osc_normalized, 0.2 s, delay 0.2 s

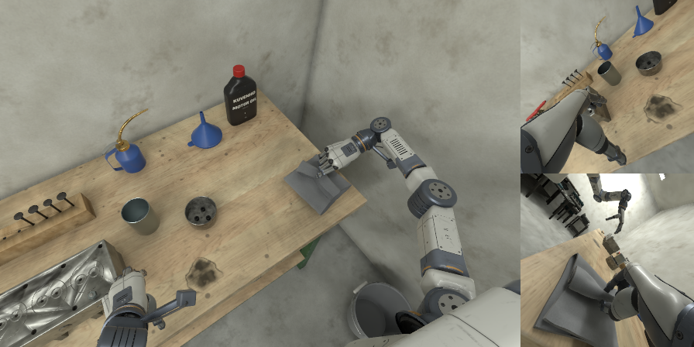R 491 -314 43, 26 45 -86, -9 89 44, 4, tips 15 34 124, 16 61 125, 6 44 66, -10 40 60, -21 40 54. L 409 260 151, 0 0 -100, -100 0 0, 96, tips 15 12 123, 21 -106 124, 4 -106 125, -13 -107 122, -28 -104 102. Camera 202 118 790, 45 -30 -84, -55 -83 0

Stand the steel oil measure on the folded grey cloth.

[0.000, 0.000, 0.010, 0.000, 0.000, 0.000, 0.53, 0.000, -0.024, 0.000, 0.003, 0.026, 0.001, 0.000, -0.001, 0.008, 0.000, 0.004, 0.008, -0.003, 0.001, 0.008, 0.000, 0.000, 0.000, 0.000, 0.000, 0.000, -1.00, 0.000, 0.000, 0.000, 0.000, 0.000, 0.000, 0.000, 0.000, 0.000, 0.000, 0.000, 0.000, 0.000, 0.000, 0.000]
